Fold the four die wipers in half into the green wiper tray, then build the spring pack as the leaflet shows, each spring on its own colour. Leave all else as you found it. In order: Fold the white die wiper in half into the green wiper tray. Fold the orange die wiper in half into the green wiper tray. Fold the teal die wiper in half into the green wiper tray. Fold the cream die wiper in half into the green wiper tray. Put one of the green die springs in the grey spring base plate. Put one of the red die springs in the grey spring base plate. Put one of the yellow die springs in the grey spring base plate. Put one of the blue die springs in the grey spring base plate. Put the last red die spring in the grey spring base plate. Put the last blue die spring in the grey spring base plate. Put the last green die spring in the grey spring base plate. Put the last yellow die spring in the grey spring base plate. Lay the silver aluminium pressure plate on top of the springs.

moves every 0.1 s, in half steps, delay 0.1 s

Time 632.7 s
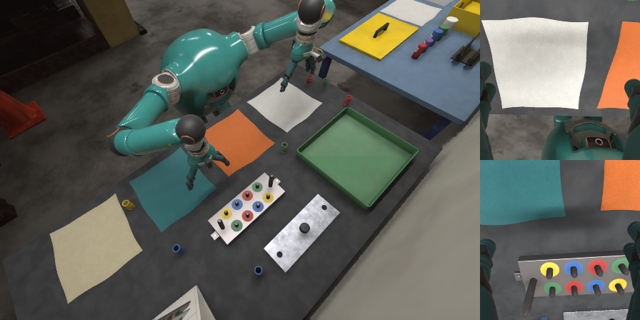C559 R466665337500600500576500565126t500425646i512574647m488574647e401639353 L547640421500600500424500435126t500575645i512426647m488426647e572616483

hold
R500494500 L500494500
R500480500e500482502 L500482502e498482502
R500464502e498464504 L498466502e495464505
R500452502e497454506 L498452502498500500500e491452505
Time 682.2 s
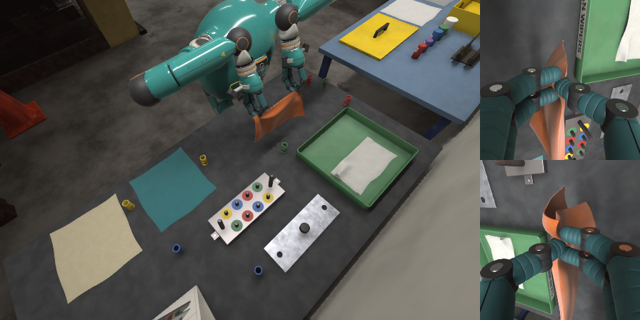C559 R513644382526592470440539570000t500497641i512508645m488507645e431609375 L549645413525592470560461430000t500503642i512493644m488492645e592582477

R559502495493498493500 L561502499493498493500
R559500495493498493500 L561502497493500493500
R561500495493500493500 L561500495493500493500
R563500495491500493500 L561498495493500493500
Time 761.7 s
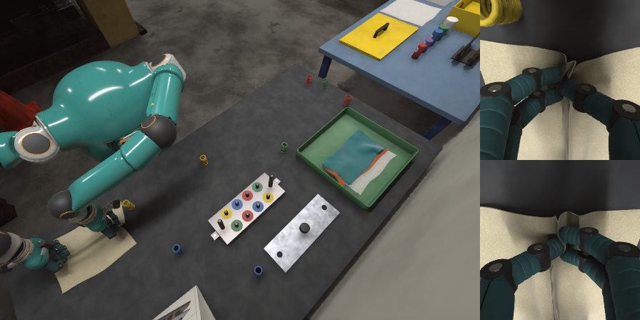C559 R346688274499600502439498580000t500495642i512507644m488507645e282600299 L382688300499600502553502415000t500508642i512494643m488497645e440616344

R496458498498504498500t500521487 L502458498498494498500
R496450500 L502450502498492498500
R498444498498504500500 L500444502498492498500m500520489
R498440496496502498500 L500440502496494498500
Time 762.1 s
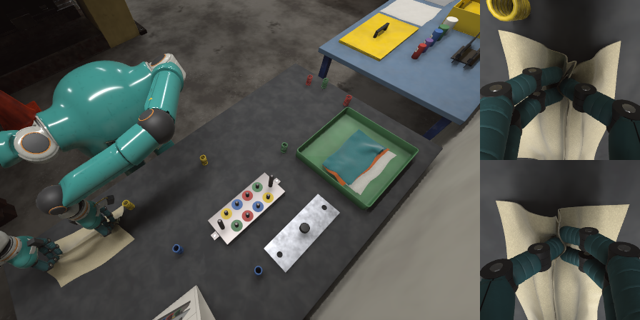C559 R345679274500600501441500581000t500495642i512507645m488507645e280597304 L382679300500600501557500418000t500508642i512495643m488497645e440609345

R500438496495498495500 L502438502495494495500
R500436496495498495500e487496523 L502436502495496495500
R500434496494498497500 L502436502495496495500
R501438494494496497500 L502440502495496495500
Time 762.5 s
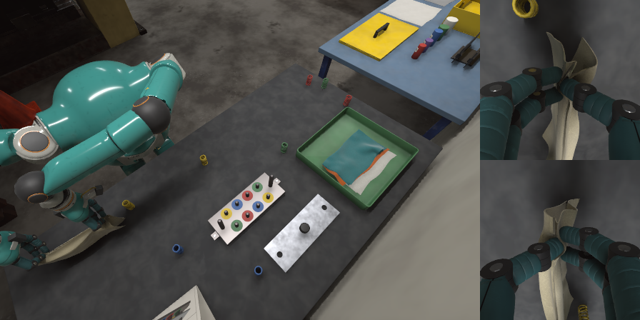C559 R346663273503600496440505580000t500495642i512507645m488507645e278595309 L382663300503600496560495420000t500508642i512495643m488497645e439601348

R501444494495496495500 L504446504495496495500
R503452492493496495500 L506452503493496495500
R505458491491496495500 L510460503493496493500
R515466494491498493500m500481490 L517466506493496491500
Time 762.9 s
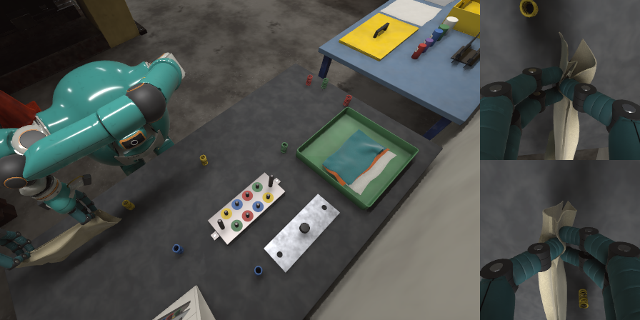C559 R347653272507599491438511578000t500495642i512507645m488507645e276594312 L382653300507599491562489422000t500508642i512495643m488497645e439594351

R525470497491498491500 L527470509491496491500
R536472500489498491500 L539474511489496491500m500521489
R548472504489498493500 L551476514489496491500e533466526
R558476505489498493500 L560478517491496489500t500479488
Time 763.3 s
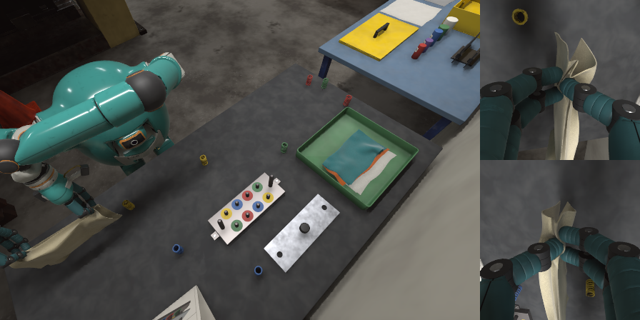C559 R355645273514598484437522575000t500495642i512507645m488507645e277596309 L390646302514598483562478425000t500509642i512495643m488497645e443587355

R566480508489498491500 L568478518491496489500i500514493
R565486510489498493500 L568484518491498491500
R561492511491498493500 L565490516493498493500
R549496510493500493500 L555496512495496493500
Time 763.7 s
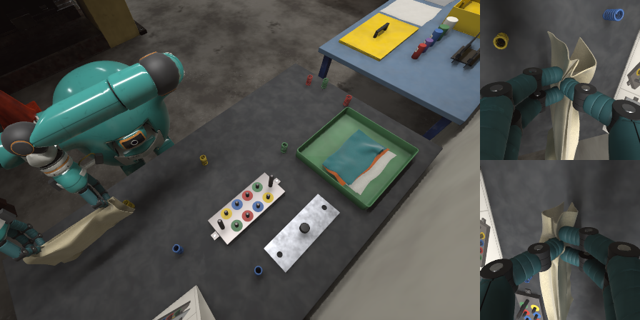C559 R368642275520595477437530572000t500495642i512507645m488507645e285602295 L402642305519595477562470428000t500509642i512495643m488497645e454582362

R536498506495500495500 L541500511497496494500
R520500502 L523502509498498496500
hold
hold
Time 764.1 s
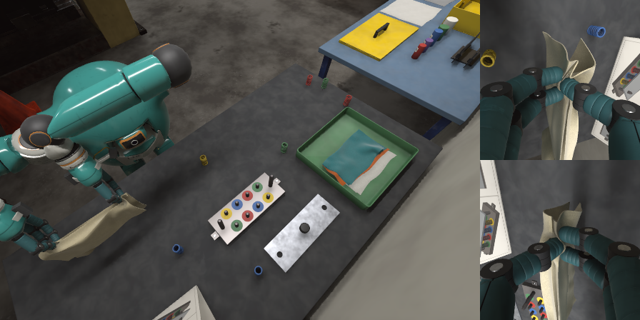C559 R375642276523594475438534570000t500495642i512507645m488507645e290607288 L409641307523594474562466430000t500509642i512495644m488497645e457581364

hold
hold
hold
hold
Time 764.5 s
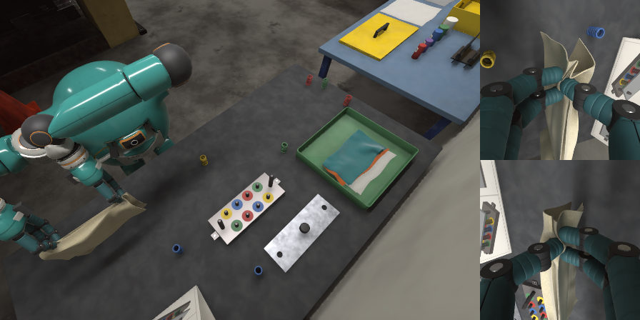C559 R375642276523594475438534570000t500495642i512507645m488507645e290607288 L409641307523594474562466430000t500509642i512495644m488497645e457581364

hold
hold
hold
hold
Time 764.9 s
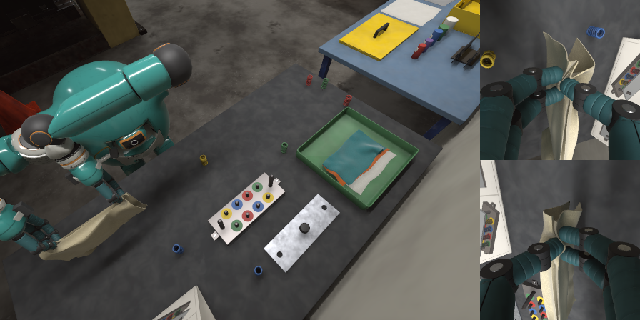C559 R375642276523594475438534570000t500495642i512507645m488507645e289607288 L409641307523594474562466430000t500509642i512495644m488497645e457581364

hold
hold
hold
hold
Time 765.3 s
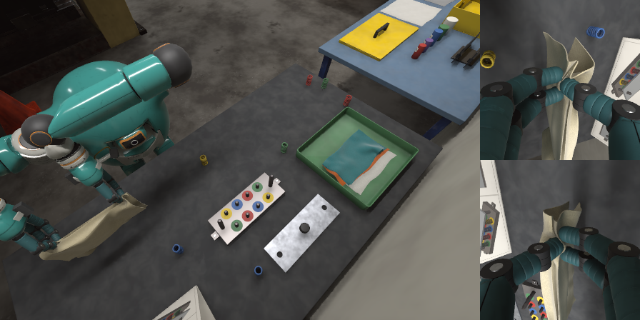C559 R375642276523594475438534570000t500495642i512507645m488507645e289607288 L409641307523594474562466430000t500509642i512495644m488497645e457581364

hold
hold
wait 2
B500502500
B500505500
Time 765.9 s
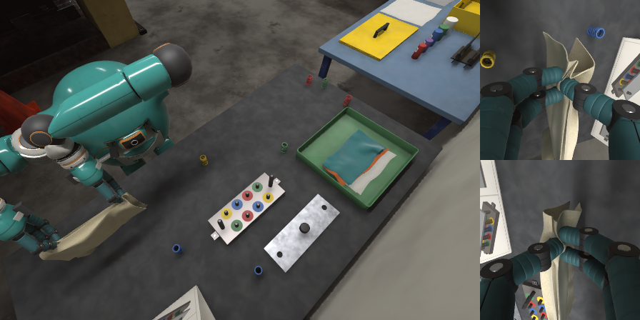C559 R375642276523594475438534570000t500495642i512507645m488507645e290607288 L409642307523594474562466430000t500509642i512495644m488497645e457581364

B500507500
B500509500
B500511500
B500514500
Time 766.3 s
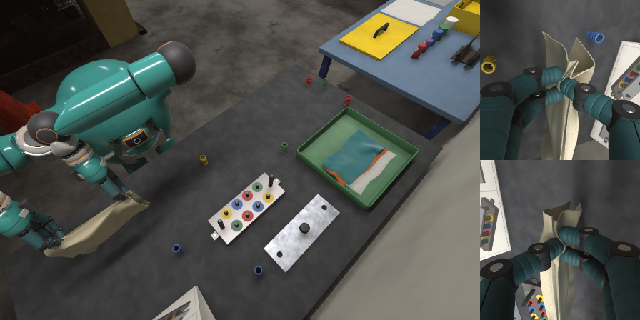C559 R378642279523594475438534570000t500495642i512507645m488507645e293607291 L412642309523594474562466430000t500509642i512495644m488497645e460581367

B500516500
B499518501
B499520501
B500522500
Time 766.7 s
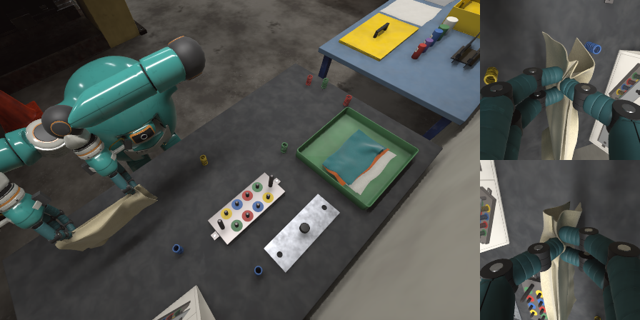C559 R384642284523594475437534570000t500495642i512507645m488507645e299607296 L418642315523594475562466430000t500509642i512495644m488497645e466581372

L504502500 B500524500
B500525500
B500527501
B500529501
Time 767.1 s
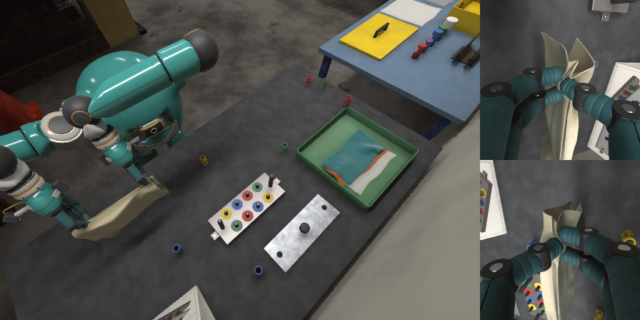C559 R392642291523594475437534570000t500495642i512507645m488507645e307607303 L427641322523594475562466430000t500509642i512495644m488497645e475581379

B499530500
B499531500
B500533501
B500535501
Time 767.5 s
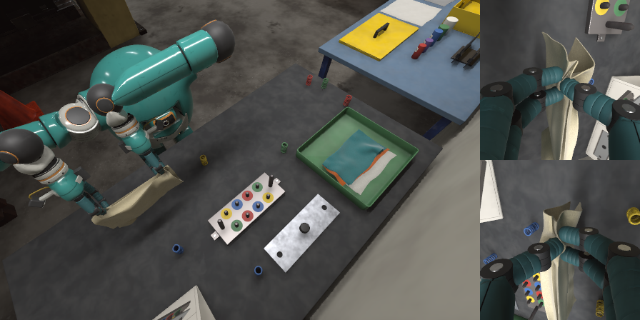C559 R403642300523594475437534570000t500495642i512507645m488507645e318607312 L437641331523594475562466430000t500509642i512495644m488497645e485581388

B500536500
B499536500
B499537501
B500538501
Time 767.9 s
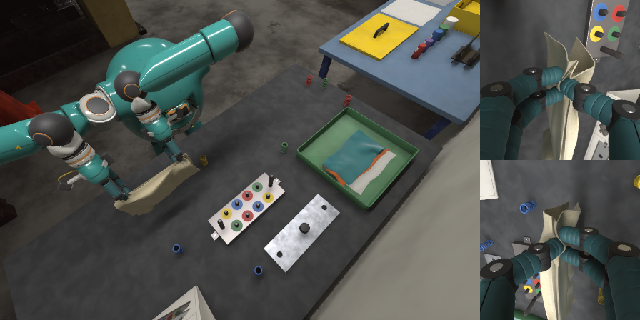C559 R417642312523594475437534570000t500495642i512507645m488507645e330607322 L451641343523594475563466430000t500509642i512495644m488497645e497581399

B500539500
B499539500
B499540501
B500540501
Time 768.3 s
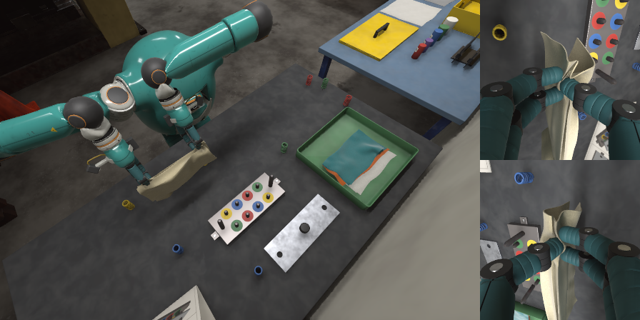C559 R430642324523594475437534570000t500495642i512507645m488507645e343607334 L464641354523594475563466430000t500509642i512495644m488497645e511581411

B500540501
B500539500
B499540500
B499540501
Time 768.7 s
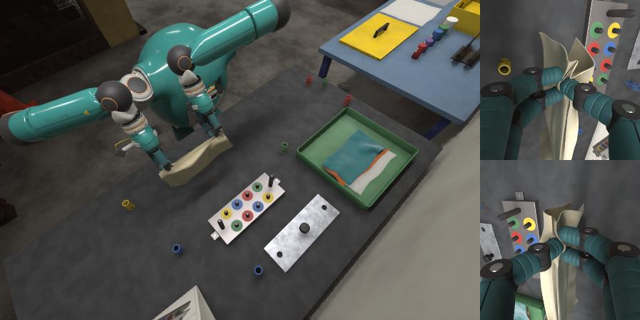C559 R442642334523594475437534570000t500495642i512507645m488507645e357607345 L476642364523594475563466430000t500509642i512495644m488497645e524581422

B499539501
B500538501
B500538500
B500537500
